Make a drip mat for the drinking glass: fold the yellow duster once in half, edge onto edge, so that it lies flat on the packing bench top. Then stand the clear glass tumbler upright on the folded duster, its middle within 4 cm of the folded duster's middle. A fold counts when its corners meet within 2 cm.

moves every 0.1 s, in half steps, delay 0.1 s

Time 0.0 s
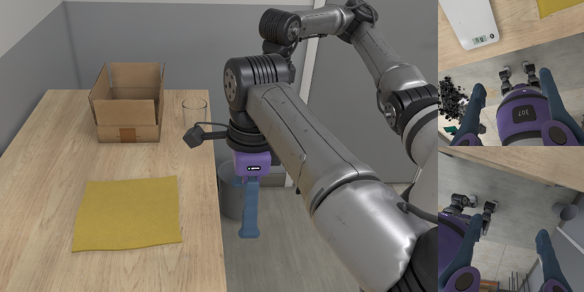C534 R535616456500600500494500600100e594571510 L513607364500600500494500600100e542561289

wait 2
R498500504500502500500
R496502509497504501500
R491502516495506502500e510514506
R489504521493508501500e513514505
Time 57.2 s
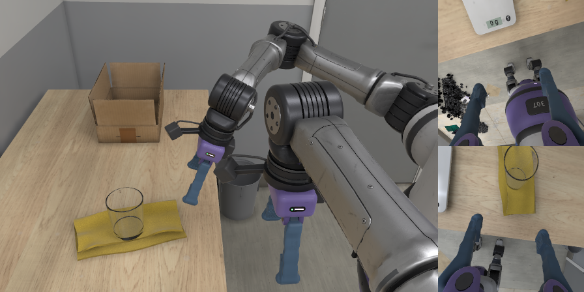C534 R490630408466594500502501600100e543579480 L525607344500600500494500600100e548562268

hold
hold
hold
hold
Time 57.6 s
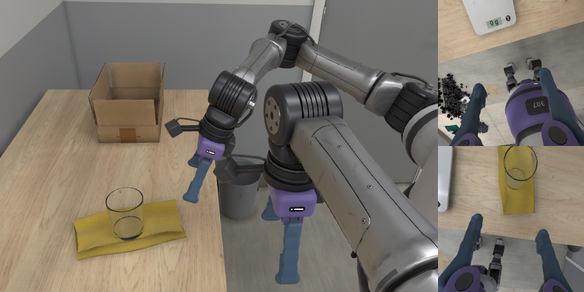C534 R490630408466594500502500600100e543578480 L525607344500600500494500600100e548562268

hold
hold
hold
hold
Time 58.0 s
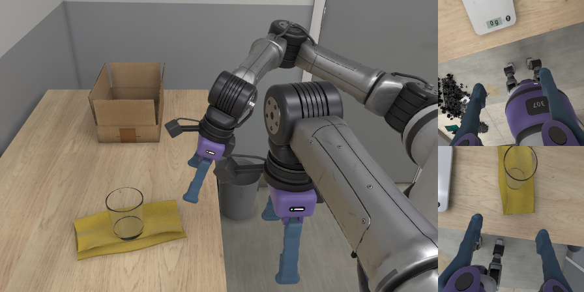C534 R490630408466594500502500600100e543578480 L525607344500600500494500600100e548562268

done
